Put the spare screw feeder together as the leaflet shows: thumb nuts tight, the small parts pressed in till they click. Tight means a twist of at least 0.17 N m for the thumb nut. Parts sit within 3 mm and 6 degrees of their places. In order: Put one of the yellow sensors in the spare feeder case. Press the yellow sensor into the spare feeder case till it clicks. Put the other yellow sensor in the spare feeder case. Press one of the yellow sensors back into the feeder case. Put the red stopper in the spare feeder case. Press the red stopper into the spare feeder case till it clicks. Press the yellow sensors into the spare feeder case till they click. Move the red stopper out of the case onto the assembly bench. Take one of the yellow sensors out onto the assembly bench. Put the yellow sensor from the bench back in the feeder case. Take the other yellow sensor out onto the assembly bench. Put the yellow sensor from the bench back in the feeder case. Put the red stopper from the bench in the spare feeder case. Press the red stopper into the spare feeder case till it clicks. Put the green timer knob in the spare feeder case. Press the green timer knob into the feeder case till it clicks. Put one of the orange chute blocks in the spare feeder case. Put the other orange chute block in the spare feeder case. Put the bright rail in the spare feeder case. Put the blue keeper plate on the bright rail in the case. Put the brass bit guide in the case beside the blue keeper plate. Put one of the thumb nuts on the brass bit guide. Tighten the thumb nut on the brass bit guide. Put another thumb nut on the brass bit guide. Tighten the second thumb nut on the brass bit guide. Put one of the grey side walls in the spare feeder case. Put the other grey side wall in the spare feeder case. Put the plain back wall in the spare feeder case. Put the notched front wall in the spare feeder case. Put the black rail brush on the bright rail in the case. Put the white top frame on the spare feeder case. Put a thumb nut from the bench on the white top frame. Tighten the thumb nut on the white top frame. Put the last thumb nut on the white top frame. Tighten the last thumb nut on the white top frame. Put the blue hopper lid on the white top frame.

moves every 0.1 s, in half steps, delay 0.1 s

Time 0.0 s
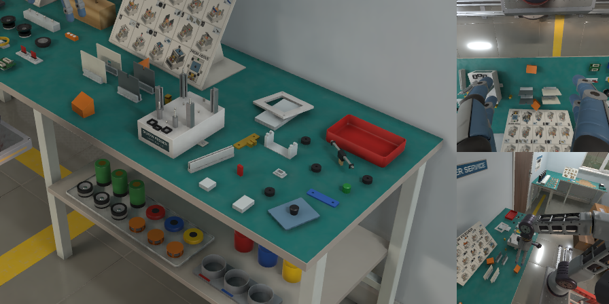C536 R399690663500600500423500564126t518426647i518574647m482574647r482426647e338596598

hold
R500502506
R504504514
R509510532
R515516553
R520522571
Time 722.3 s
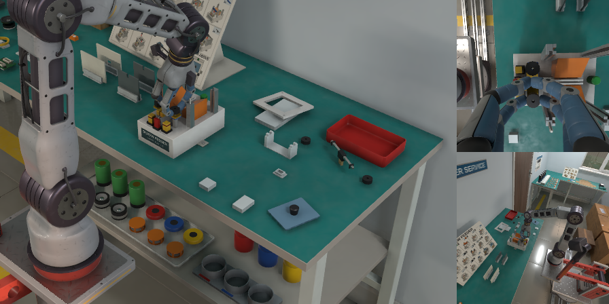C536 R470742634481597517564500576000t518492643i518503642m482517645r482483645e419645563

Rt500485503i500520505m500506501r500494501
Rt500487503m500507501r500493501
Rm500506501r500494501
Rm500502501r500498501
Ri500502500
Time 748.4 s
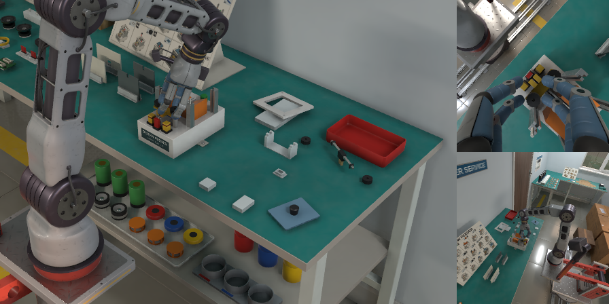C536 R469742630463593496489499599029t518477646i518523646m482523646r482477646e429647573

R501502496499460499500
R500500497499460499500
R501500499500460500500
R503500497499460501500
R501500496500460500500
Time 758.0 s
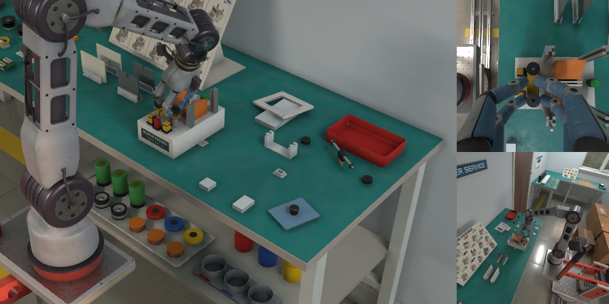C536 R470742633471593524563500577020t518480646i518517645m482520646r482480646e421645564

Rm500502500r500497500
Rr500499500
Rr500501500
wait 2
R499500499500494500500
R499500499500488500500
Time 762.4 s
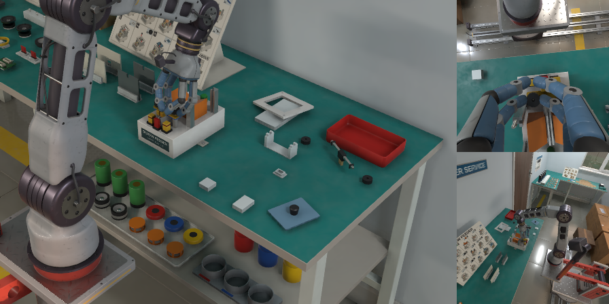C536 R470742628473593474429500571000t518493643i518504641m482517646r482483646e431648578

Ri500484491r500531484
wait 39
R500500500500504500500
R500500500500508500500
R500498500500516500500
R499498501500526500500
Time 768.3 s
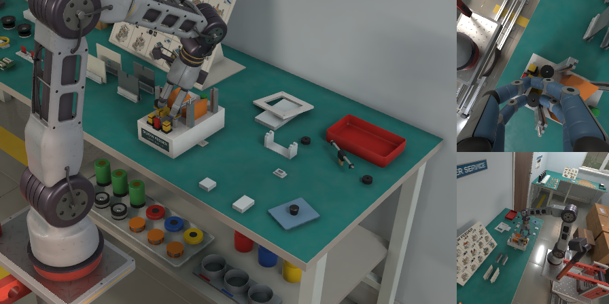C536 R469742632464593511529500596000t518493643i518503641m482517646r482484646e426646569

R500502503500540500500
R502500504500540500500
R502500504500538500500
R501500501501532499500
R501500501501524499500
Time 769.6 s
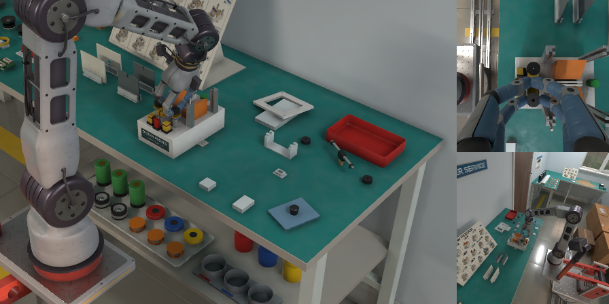C536 R470742633471593524563500578000t518492643i518503641m482518646r482483646e421645564

Rt500485504i500520506m500505501r500494501
Rm500506500r500493500
Ri500510502
Rm500502500r500498500
hold
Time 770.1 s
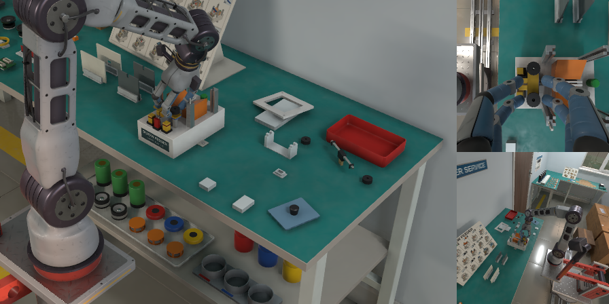C536 R470742633471593524563500578030t518477647i518523646m482524646r482477646e421645564

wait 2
R500500500500496500500
R500500500500490500500
R500500500500478500500
R499500499500468500500
R500500497500462500500
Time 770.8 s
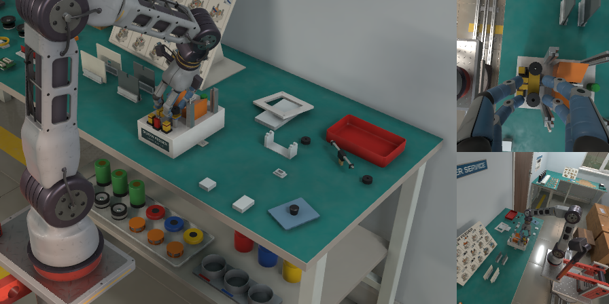C536 R470742633468593520552500585030t518477647i518523646m482524646r482477646e423645566

R500500497500460500500
R500500497500460500500
R498502496500460500500
R498500496500460500500
R500498497500460500500
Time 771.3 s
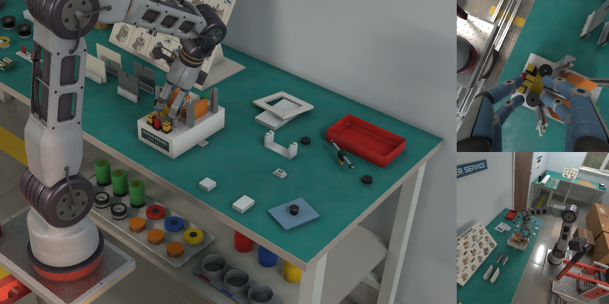C536 R469742632464593508520500598030t518477647i518523646m482524646r482477646e427646570

R500500497500460500500
R500500497499460501500
R498500496499460501500
R500500497500460500500
R500500497500460500500
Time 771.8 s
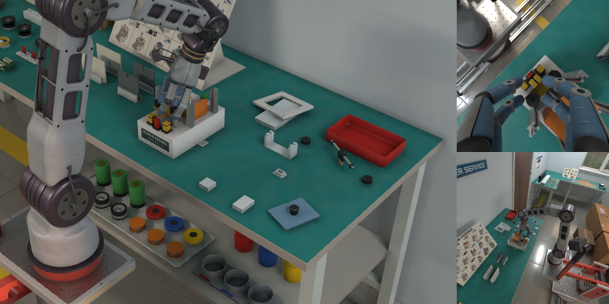C536 R469742630463593495485500599030t518477647i518523646m482524646r482477646e430647573

R500500497500460500500
R501500496500460500500
R501500496500460500500
R503502497500460500500
R503502497500460500500
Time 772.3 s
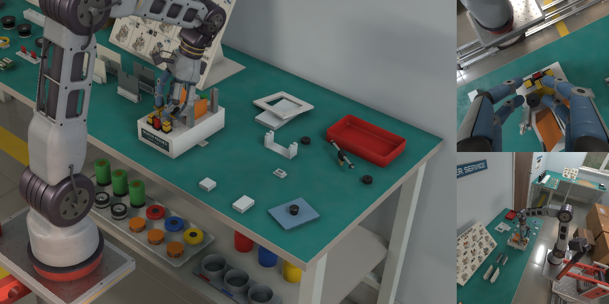C536 R470742629467593482452500588030t518477647i518523646m482524646r482477646e431648576

R503500497500462500500
R501500499499464499500
R500500500500472500500
R501500499500482500500
R501500499500492500500
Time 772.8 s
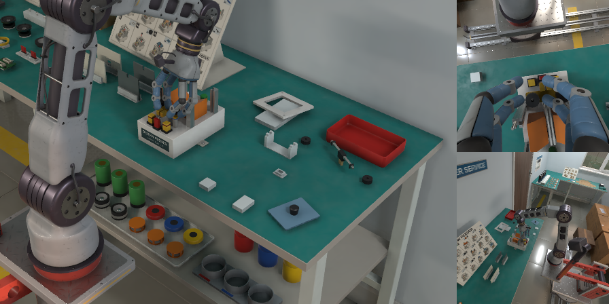C536 R470742628473593474431500572030t518477647i518523646m482524646r482477646e431648578

R500500500
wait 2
Rt500504500i500497500m500497500r500503500
Rt500506500i500493500m500494500r500506500
Rt500506500i500490500m500491500r500509500
Rt500506500i500495500m500495500r500504500
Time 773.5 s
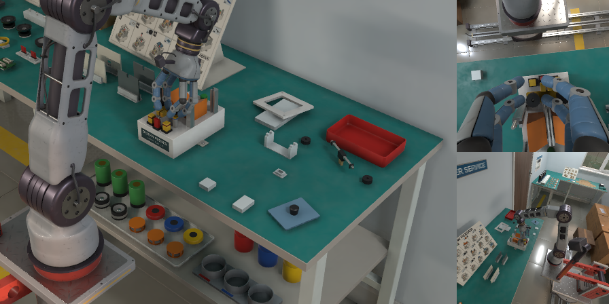C536 R470742628473593474430500571022t518482647i518519647m482520646r482480646e431648578

Ri500496500m500501500r500499500
Rt500505498i500494497m500492497r500508497
Rt500511494i500483492m500480492r500520492
Rt500517491i500475487m500470486r500530486
Rt500516492i500478488m500469484r500532484
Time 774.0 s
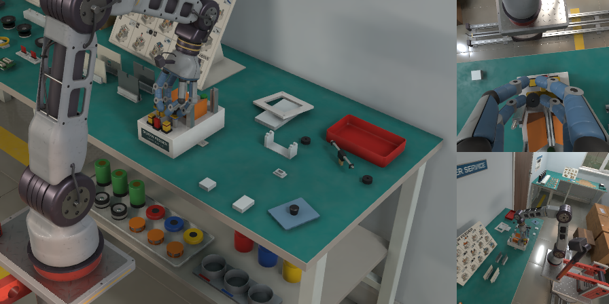C536 R470742628473593474430500571000t518492643i518505642m482517646r482482646e431648578

Rt500512493m500469484
Rr500531484
Rt500511494i500484491m500470485r500530485
hold
Rt500512494m500469484r500531484
Ri500483490
hold
hold
Ri500484491m500470485
Rt500511494r500530485
hold
Rm500471485
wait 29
R500498500500502500500
R500500500500508500500
R499500501500516500500
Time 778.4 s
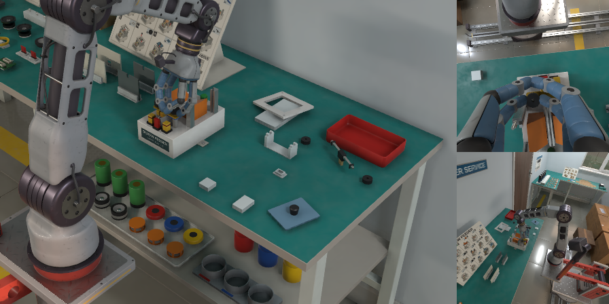C536 R470742628472593474431500573000t518493643i518504641m482517646r482483646e431648578

R499500501500526500500
R497498503500534500500
R497498503500540500500m500470485
R497500503500540500500
R499500501500540500500
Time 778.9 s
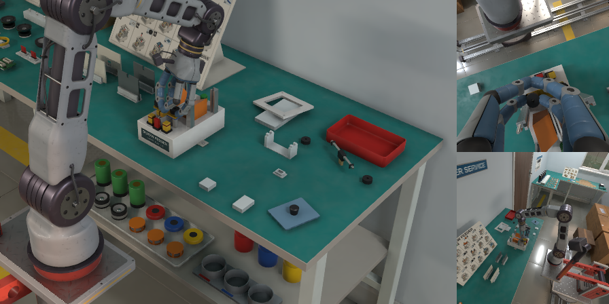C536 R470742629466593483454500589000t518493643i518504641m482517646r482483646e431648576

R499500501500540500500
R499500504500540500500
R499500504500540500500
R500500503500540500500
R500500503501540499500m500471485
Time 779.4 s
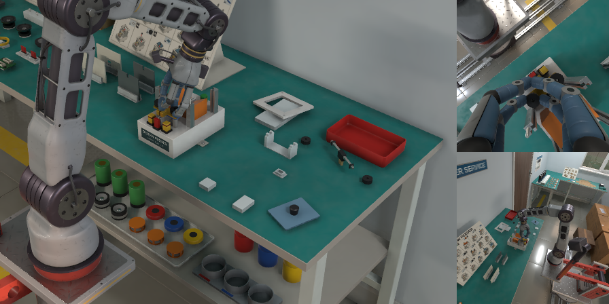C536 R469742630462593495487500599000t518493643i518504641m482517646r482483646e430647573

R500500503501542499500
R500500503500542500500
R500500503500540500500
R500500503500540500500
R500500503500540500500
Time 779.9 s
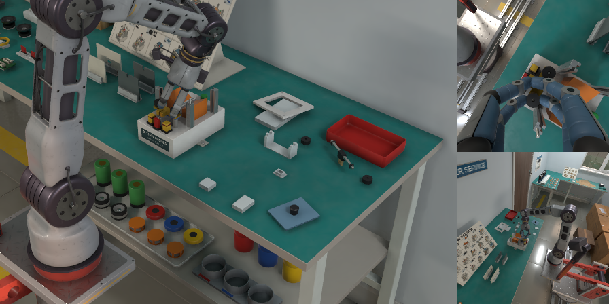C536 R469742632464593508522500597000t518493643i518504641m482517646r482483646e427646569

R502500504500540500500m500470485
R503498503500540500500
R501498501500540500500
R501498501500538500500
R501498501500532500500
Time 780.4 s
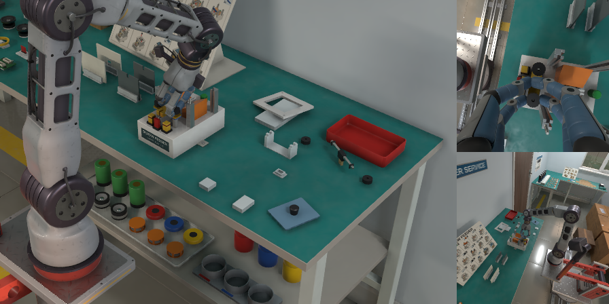C536 R470742633468593520554500584000t518493643i518504641m482517646r482483646e423645566

R500498500500524500500
R500500500500514500500
Rm500470485
Rr500529485
Ri500485491
hold
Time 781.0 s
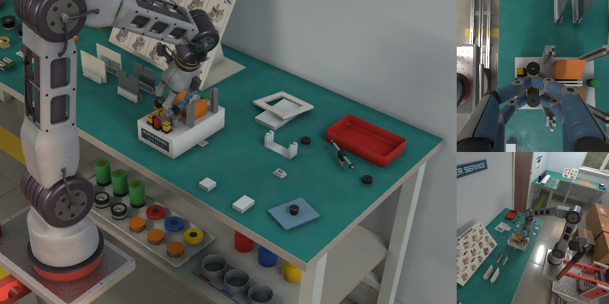C536 R470742633471593524563500578000t518493643i518504641m482517646r482483646e421645564

Ri500485492m500471486
Rt500505497i500492496m500478490r500521490
Rt500493501i500507502m500493497r500506497
Rt500485503i500518505m500504500r500495500
Rt500486504i500519505m500505501r500494501
Rm500505501r500493501
Ri500506501r500496501
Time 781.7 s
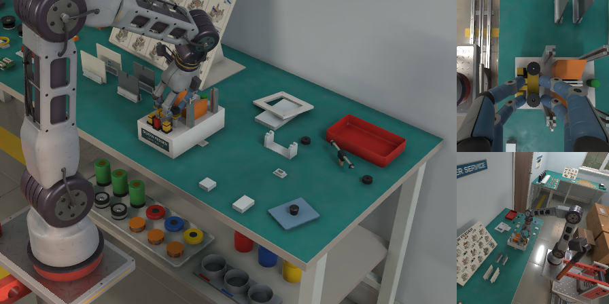C536 R470742633471593524563500578027t518478647i518521646m482522647r482478647e421645564

Rt500499500m500501500r500499500
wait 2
R500500500500496500500
R500500500500488500500
R500500500500478500500
R499500499500468500500
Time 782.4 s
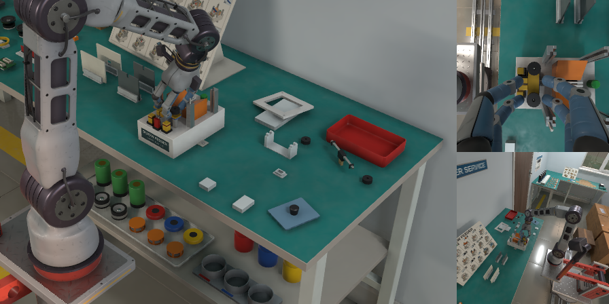C536 R470742633470593522559500581030t518477647i518523647m482523647r482477647e422645565

R497500497500462500500
R497500497500460500500
R500500497500460500500
R500502497500460500500
R500500497500460500500
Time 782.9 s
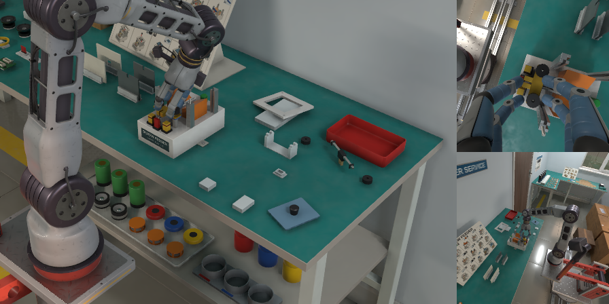C536 R469742632464593511530500595030t518477647i518523647m482523647r482477647e426646569

R498500496500460500500
R501500496500460500500
R501500496500460500500
R500500497500460500500
R500502497500460500500
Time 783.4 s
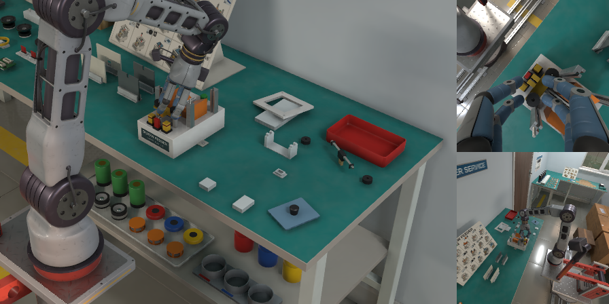C536 R469742631463593499496500600030t518477647i518523647m482523647r482477647e429647573

R501500499500460500500
R503500497500460500500
R500500497500460500500
R500502497500460500500
R501500496499460499500
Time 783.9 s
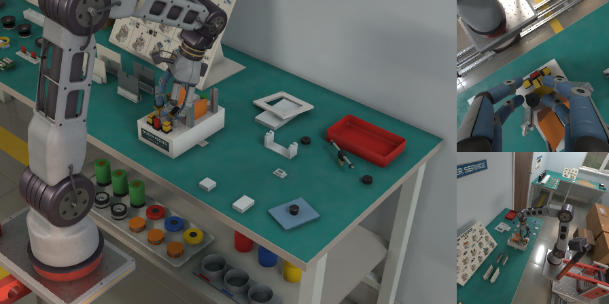C536 R469742630465593486462499592030t518477647i518523647m482523647r482477647e431647576

R503500497499460499500
R500498497500462500500
R500500497500464500500
R501498499500472500500
R503500500500482500500
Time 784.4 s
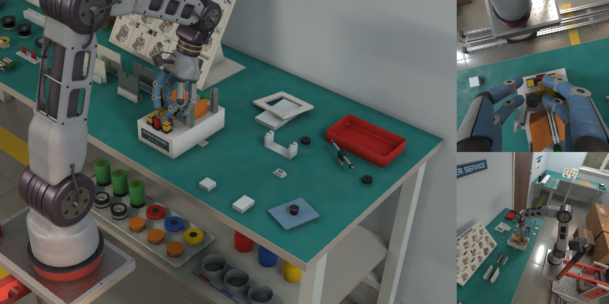C536 R470742629472593475434500575030t518477647i518523647m482523647r482477647e430648578

R501500499500492500500
R500500500
hold
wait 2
Rt500504500i500496500m500496500r500504500
Rt500505500i500495500m500494500r500507500
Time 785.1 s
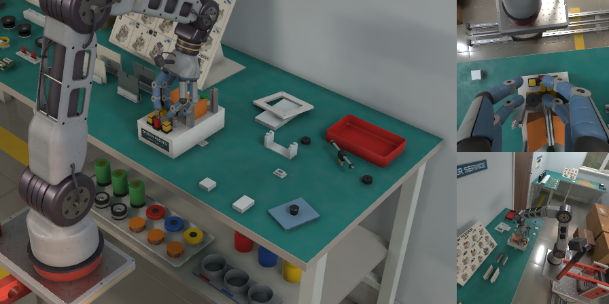C536 R470742628473593474430500571030t518478647i518523647m482523647r482477647e430648578

Rt500505500i500495500r500505500
Rt500505500i500495500m500494500r500505500
Rt500505500i500495500m500499500r500500499
Rt500501500i500499500m500497499r500503499
Rt500505498i500492497m500489496r500511496
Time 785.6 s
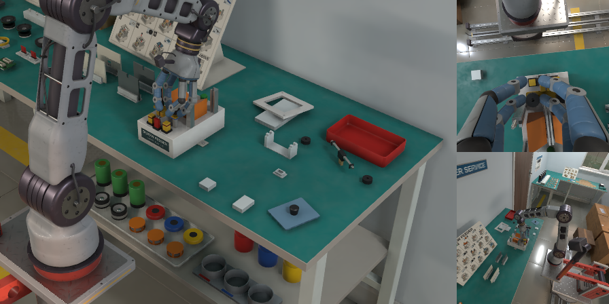C536 R470742628473593474430500571014t518486647i518516647m482519648r482480647e430648578

Rt500512494i500482491m500478490r500522491
Rt500519490i500473485m500468483r500532484
Ri500478487m500467482r500533483
Ri500484491m500469484r500532484
Rt500511494m500469484
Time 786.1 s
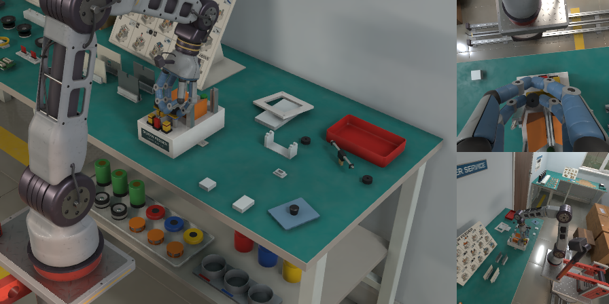C536 R470742628473593474430500571000t518494643i518504641m482517646r482482646e430648578

Ri500484491
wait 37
R500498500500502500500
R500498500500508500500
R499498501500516500500
R499500501500526500500
R499500501500534500500
R499498501500540500500
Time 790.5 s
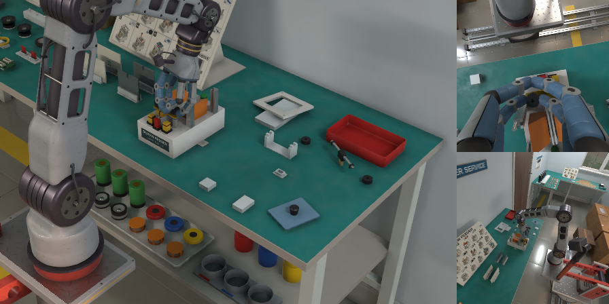C536 R470742629470593477440500580000t518494643i518504641m482517646r482482646e431648577

R500498503500540500500
R500500503500540500500
R499500501500540500500
R497500503500542500500
R499500504500542500500
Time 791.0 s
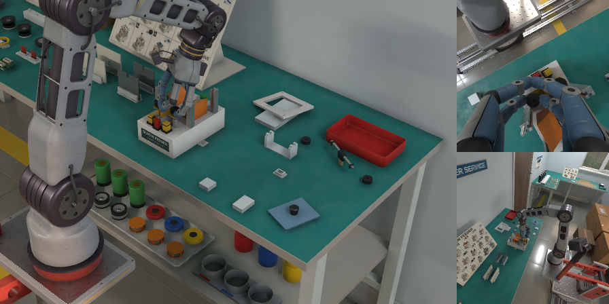C536 R469742630464593489470500596000t518494643i518504641m482517646r482483646e430647575

R500498503500540500500
R500498503500540500500
R500498503500540500500
R500500503500540500500
R501500501500540500500
